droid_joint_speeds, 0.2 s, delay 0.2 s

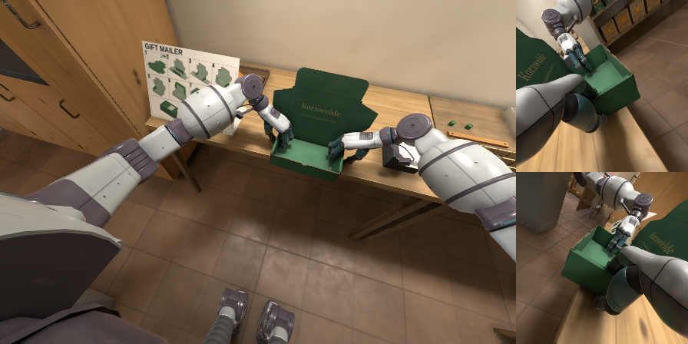R joints 66 45 -56 87 102 -62 -66, 686 -153 806, 0 18 -98, 4 98 18, 26, tips 21 32 153, 30 78 155, 6 79 155. L joints 61 33 -44 86 82 -76 -61, 697 108 801, 0 -4 -100, 3 100 -4, 4, tips 22 -55 151, 30 -79 154, 7 -80 153. Torso joints 488. Base. Head 18 59. Camera 174 21 1436, 49 16 -86, 31 -95 0

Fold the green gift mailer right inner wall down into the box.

[0.00, 0.00, 0.00, 0.00, 0.00, 0.00, 0.00, 1.00, 0.006, 0.041, -0.015, -0.003, -0.033, -0.012, 0.000, -0.020, -0.007, 0.00, 0.00, 0.00, 0.00, 0.00, 0.00, 0.00, 1.00, 0.000, 0.000, 0.000, 0.000, 0.000, 0.000, 0.000, 0.000, 0.000, 0.000, 0.000, 0.000, 0.00, 0.00, 0.00]
